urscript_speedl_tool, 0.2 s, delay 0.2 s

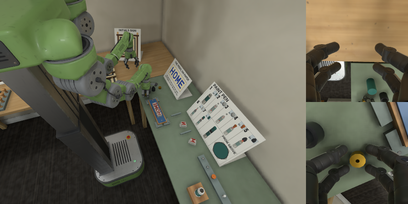R -64 903 813, 0 100 0, -18 0 -98, 26, tips 19 -21 146, 18 21 146, -18 21 146, -18 -21 147. L -197 804 1061, 0 100 0, 95 0 33, 54, tips 18 35 147, 18 -35 147, -18 -35 146, -18 36 147. Base. Camera 920, -1 78 63, 100 1 0

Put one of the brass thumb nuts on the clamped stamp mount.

speedl(in_tool([0.001, -0.001, 0.002, 0.00, 0.00, 0.00]), a=5) # right
rq_move(222) # right
set_thumb([0.000, 0.020, 0.000]) # right
set_index([0.000, -0.021, 0.000]) # right
set_middle([0.000, -0.016, 0.000]) # right
set_ring([0.000, 0.019, 0.000]) # right
speedl(in_tool([0.000, 0.000, 0.000, 0.00, 0.00, 0.00]), a=5) # left
rq_move(145) # left
set_thumb([0.000, 0.000, 0.000]) # left
set_index([0.000, 0.000, 0.000]) # left
set_middle([0.000, 0.000, 0.000]) # left
set_ring([0.000, 0.000, 0.000]) # left
set_base([0.000, 0.000, 0.00])
